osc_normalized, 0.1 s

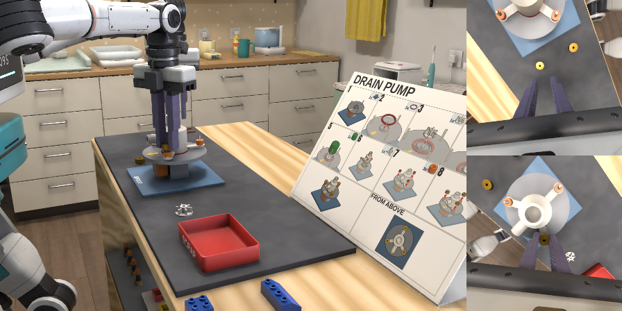R 513 -101 119, 0 0 -100, 84 -53 0, 22. L 516 126 128, 0 0 -100, -100 0 0, 28. Camera 613 -1081 416, 4 95 -32, 100 -4 0

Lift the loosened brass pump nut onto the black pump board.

[0.000, 0.000, 0.000, 0.001, 0.001, 0.297, 0.99, 0.000, 0.000, 0.000, 0.000, 0.000, 0.000, 0.56]
